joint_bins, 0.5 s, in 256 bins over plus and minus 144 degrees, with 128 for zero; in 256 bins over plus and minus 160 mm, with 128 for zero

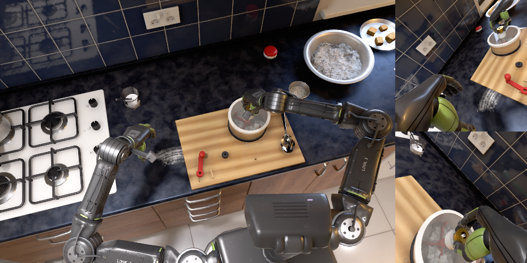R joints 107 40 -104 100 73 -60 54, 557 -128 139, 0 0 -100, 97 24 0, 15, tips 14 31 124, 23 62 125, 6 62 125, -10 43 56, -22 42 51. L joints 91 70 -62 108 95 -79 10, 462 283 239, 0 -5 -100, -86 51 -3, 73, tips 15 -2 125, 21 -90 125, 4 -91 125, -13 -91 121, -28 -90 109. Torso joints 384. Base. Camera -39 186 1263, 44 -7 -89, -25 -97 -4

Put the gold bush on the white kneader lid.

128 128 128 128 128 128 128 61 127 116 130 128 136 129 128 136 130 128 128 128 128 128 128 128 128 128 128 128 128 128 193 128 128 128 128 128 128 128 128 128 128 128 128 128 128 128 128 128 128 128
